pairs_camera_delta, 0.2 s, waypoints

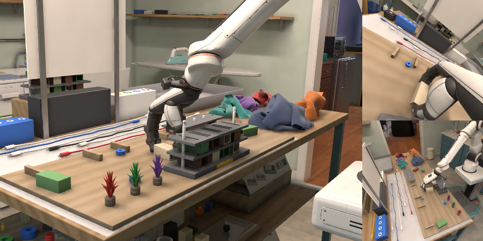R -43 79 1176, -1 98 21, -63 -17 76, 71, tips 21 20 177, 34 112 178, 9 112 178, -14 57 94, -30 56 85. Base. Camera 1233, 3 -97 -23

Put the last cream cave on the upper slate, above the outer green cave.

position x=+0 y=+0 z=+0 grip=-17 thumb thumb_x=+1 thumb_y=+10 thumb_z=-1 index index_x=+0 index_y=-3 index_z=+0 middle middle_x=+0 middle_y=-3 middle_z=-1 ring ring_x=+0 ring_y=+0 ring_z=-4 little little_x=+1 little_y=+0 little_z=-4 | base forward=+0 left=+0 turn_left=+0.0
